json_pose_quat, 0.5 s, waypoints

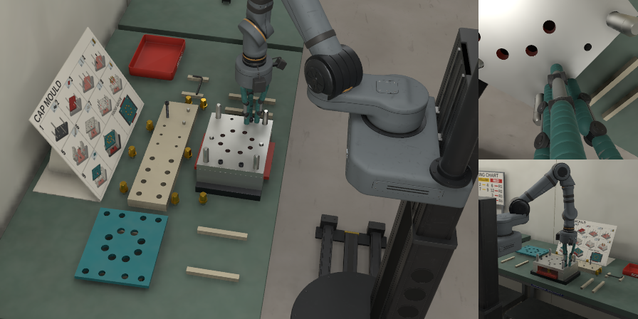R 416 -192 103, -1 0 -100, 99 -14 -1, 19. Base. Camera 275 1214 1304, 9 -71 -70, -99 -16 4
{"arm": {"position": [0.416, -0.192, 0.103], "rotation": [0.003, -0.755, -0.656, 0.004], "gripper": 0.019}, "base": [0.000, 0.000, 0.000]}

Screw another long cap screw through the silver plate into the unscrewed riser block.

{"arm": {"position": [0.415, -0.192, 0.103], "rotation": [0.004, -0.808, -0.589, 0.005], "gripper": 0.011}}
